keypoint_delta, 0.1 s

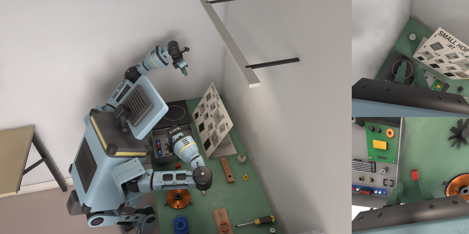R -103 1366 1105, 0 100 1, 53 1 -85, 40. L -28 1101 1583, 27 96 13, 47 -1 -88, 22. Base. Camera 1454, -5 68 73, 100 8 0

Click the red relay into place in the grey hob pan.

R500525495504501499499499496 L500500500 B500500500
